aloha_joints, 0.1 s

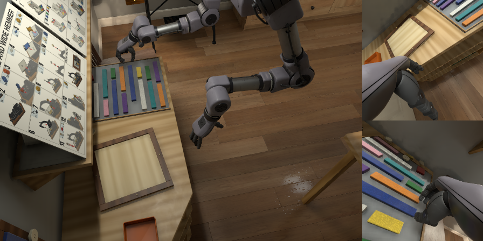R joints 0 -2 87 -9 -50 12, 480 -277 866, 0 0 -100, 99 -16 0, 32, tips 15 24 125, 23 70 126, 5 70 125, -11 40 66, -27 37 60. L joints -32 9 126 6 -80 6, 224 298 915, -38 0 -92, -92 -1 38, 96, tips 15 12 123, 26 -105 124, 5 -106 125, -16 -106 122, -40 -102 103. Torso joints 705. Base. Camera 462 861 1881, -13 -55 -82, -97 26 -3
[-0.553, 0.152, 2.201, 0.102, -1.393, 0.101, 1.00, 0.015, 0.012, 0.123, 0.026, -0.105, 0.124, 0.005, -0.106, 0.125, -0.016, -0.106, 0.122, -0.040, -0.102, 0.103, -0.008, -0.028, 1.514, -0.158, -0.869, 0.211, 0.33, 0.015, 0.024, 0.125, 0.023, 0.070, 0.126, 0.005, 0.070, 0.125, -0.011, 0.040, 0.066, -0.027, 0.037, 0.060, 0.705, 0.000, 0.000, 0.000]

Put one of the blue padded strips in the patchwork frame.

[-0.552, 0.146, 2.200, 0.100, -1.393, 0.098, 1.00, 0.015, 0.012, 0.123, 0.026, -0.105, 0.124, 0.005, -0.106, 0.125, -0.016, -0.106, 0.122, -0.040, -0.102, 0.103, -0.009, -0.026, 1.515, -0.158, -0.869, 0.212, 0.33, 0.015, 0.023, 0.125, 0.022, 0.070, 0.125, 0.005, 0.070, 0.125, -0.011, 0.040, 0.066, -0.027, 0.037, 0.060, 0.705, -0.013, 0.041, 0.072]
